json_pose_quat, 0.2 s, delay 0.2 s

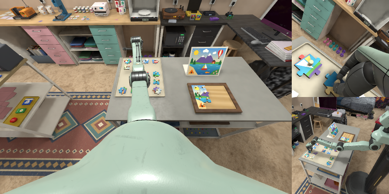R 921 80 32, 0 0 -100, 100 3 0, 1, tips 19 41 148, 21 70 150, 8 52 89, -14 48 80. Base. Head 0 57. Camera 99 -16 629, 54 1 -84, 0 -100 -1
{"arm": {"position": [0.921, 0.080, 0.032], "rotation": [0.001, -0.697, -0.717, -0.001], "gripper": 0.001, "thumb": [0.019, 0.041, 0.148], "index": [0.021, 0.070, 0.150], "middle": [0.008, 0.052, 0.089], "ring": [-0.014, 0.048, 0.080]}, "base": [0.000, 0.000, 0.000], "head": [0.000, 1.000]}

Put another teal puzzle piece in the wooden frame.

{"arm": {"position": [0.921, 0.079, 0.036], "gripper": 0.000, "thumb": [0.020, 0.047, 0.147], "index": [0.022, 0.063, 0.148], "middle": [0.007, 0.052, 0.087], "ring": [-0.014, 0.049, 0.078]}}
